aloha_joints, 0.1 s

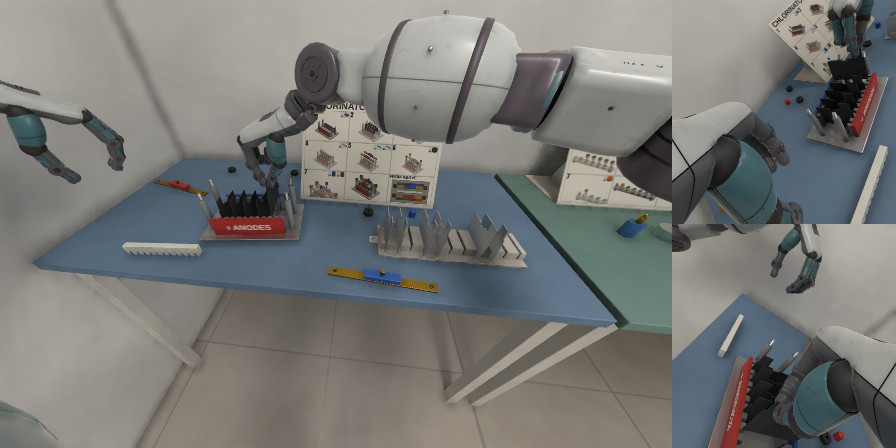R joints 137 6 -92 89 113 -46 -22, 628 351 159, 2 15 -99, -15 98 15, 0, tips 21 51 152, 25 66 154, 9 56 78. L joints 22 65 62 110 88 -103 -12, 470 661 206, 0 0 -100, -97 26 0, 50, tips 22 -23 153, 30 -93 154, 6 -93 154. Torso joints 282. Camera 256 31 420, 71 28 -65, 37 -93 0
[0.375, 1.138, 1.085, 1.917, 1.527, -1.805, -0.216, 0.42, 0.022, -0.023, 0.153, 0.030, -0.093, 0.154, 0.006, -0.093, 0.154, 2.390, 0.105, -1.598, 1.553, 1.981, -0.799, -0.377, 0.00, 0.021, 0.051, 0.152, 0.025, 0.066, 0.154, 0.009, 0.056, 0.078, 0.282]

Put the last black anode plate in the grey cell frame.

[0.375, 1.138, 1.084, 1.917, 1.527, -1.805, -0.216, 0.42, 0.022, -0.022, 0.153, 0.030, -0.092, 0.155, 0.006, -0.093, 0.154, 2.389, 0.106, -1.599, 1.556, 1.978, -0.797, -0.375, 0.00, 0.028, 0.080, 0.139, 0.031, 0.036, 0.139, 0.009, 0.056, 0.078, 0.282]
